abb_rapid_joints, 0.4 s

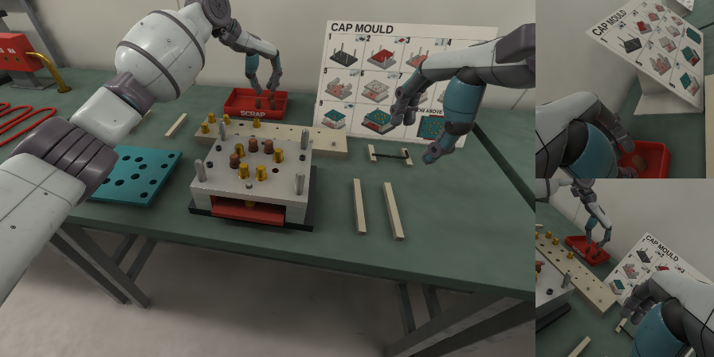R joints 134 71 -77 138 -111 79 -120, 605 -218 193, 12 2 -99, 98 15 12, 70, tips 22 13 153, 33 103 155, 9 103 154. L joints 109 21 -47 62 75 -72 -27, 988 57 97, 8 -9 -99, -55 82 -12, 20, tips 22 -37 153, 34 -78 155, 9 -78 154. Torso joints 281. Base. Camera 260 6 413, 71 4 -70, 6 -100 0
T_ROB_R: MoveAbsJ [134.4,71.0,-77.4,138.3,-110.5,78.8,-119.5], vmax, fine, tool0;
T_ROB_R: g_MoveTo 70.0;
T_ROB_R: Set_thumb [21.5,13.0,153.2];
T_ROB_R: Set_index [33.3,103.4,154.6];
T_ROB_R: Set_middle [9.3,103.3,154.2];
T_ROB_L: MoveAbsJ [108.7,20.6,-46.6,62.1,75.2,-72.5,-27.5], vmax, fine, tool0;
T_ROB_L: g_MoveTo 20.2;
T_ROB_L: Set_thumb [21.5,-37.3,153.0];
T_ROB_L: Set_index [33.5,-78.0,154.8];
T_ROB_L: Set_middle [9.1,-77.8,154.3];
Set_torso [280.8];
Set_base [0.0,0.0,0.0];

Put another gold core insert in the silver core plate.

T_ROB_R: MoveAbsJ [134.4,71.0,-77.4,138.2,-110.5,78.9,-119.5], vmax, fine, tool0;
T_ROB_R: g_MoveTo 70.5;
T_ROB_R: Set_thumb [21.6,12.6,153.2];
T_ROB_R: Set_index [33.3,103.6,154.6];
T_ROB_R: Set_middle [9.3,103.5,154.2];
T_ROB_L: MoveAbsJ [101.7,30.8,-46.1,84.4,75.8,-73.8,-16.2], vmax, fine, tool0;
T_ROB_L: g_MoveTo 20.1;
T_ROB_L: Set_thumb [21.7,-37.4,153.0];
T_ROB_L: Set_index [33.4,-77.9,154.8];
T_ROB_L: Set_middle [9.1,-77.7,154.4];
Set_base [-0.1,0.1,0.0];
